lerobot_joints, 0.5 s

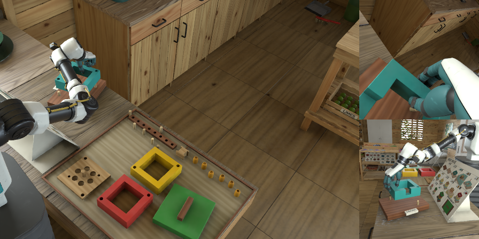R joints 16 54 76 25 -74 48, 433 -669 130, -3 1 -100, 54 -84 -3, 19, tips 18 39 125, 22 74 128, 3 72 129, -10 40 66, -21 39 60. Torso joints 459. Base. Camera -821 17 1288, 46 -52 -72, -67 -73 10
{"j1.pos": 16.3, "j2.pos": 54.4, "j3.pos": 76.4, "j4.pos": 25.1, "j5.pos": -74.3, "j6.pos": 47.7, "grip.pos": 20, "thumb_x.pos": 18.0, "thumb_y.pos": 38.9, "thumb_z.pos": 124.9, "index_x.pos": 22.3, "index_y.pos": 73.7, "index_z.pos": 128.2, "middle_x.pos": 3.0, "middle_y.pos": 72.2, "middle_z.pos": 129.2, "ring_x.pos": -10.0, "ring_y.pos": 40.2, "ring_z.pos": 66.0, "little_x.pos": -21.1, "little_y.pos": 38.7, "little_z.pos": 59.8, "t1.pos": 458.7, "forward.pos": 0.0, "left.pos": 0.0, "turn_left.pos": 0.0}

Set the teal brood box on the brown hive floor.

{"j1.pos": 19.5, "j2.pos": 49.4, "j3.pos": 71.4, "j4.pos": 20.9, "j5.pos": -71.8, "j6.pos": 44.3, "grip.pos": 4, "thumb_x.pos": 18.5, "thumb_y.pos": 66.5, "thumb_z.pos": 112.4, "index_x.pos": 21.7, "index_y.pos": 59.9, "index_z.pos": 125.9, "middle_x.pos": 3.9, "middle_y.pos": 58.2, "middle_z.pos": 125.2, "ring_x.pos": -10.1, "ring_y.pos": 40.0, "ring_z.pos": 65.8, "little_x.pos": -21.2, "little_y.pos": 39.2, "little_z.pos": 59.6, "t1.pos": 458.7, "forward.pos": 0.0, "left.pos": 0.0, "turn_left.pos": 0.0}
